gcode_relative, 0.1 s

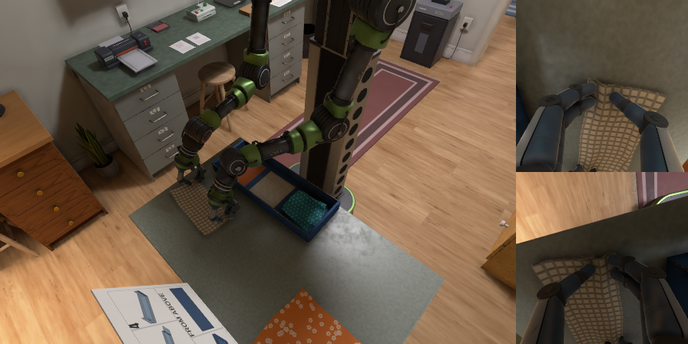R 574 -94 18, 3 -1 -100, -99 10 -3, 18, tips 0 -18 146, 12 17 147, -12 18 146. L 582 119 18, 4 0 -100, 100 6 4, 18, tips 0 19 145, 12 -17 146, -12 -17 146. Base. Camera 828 678 950, -38 -52 -77, -75 65 -7

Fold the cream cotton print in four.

T1 G91 G1 X-0.1 Y0.3 Z-0.5 A0.0 B0.0 C0.0 S8.7
T1 M100 (thumb) 0.0 1.8 -0.1
T1 M100 (index) 0.0 -1.8 0.0
T1 M100 (middle) 0.0 -1.5 0.0
T2 G91 G1 X0.4 Y-0.4 Z-0.3 A0.0 B0.0 C0.0 S9.8
T2 M100 (thumb) 0.0 -1.4 0.0
T2 M100 (index) 0.0 1.9 -0.1
T2 M100 (middle) 0.0 1.8 -0.1
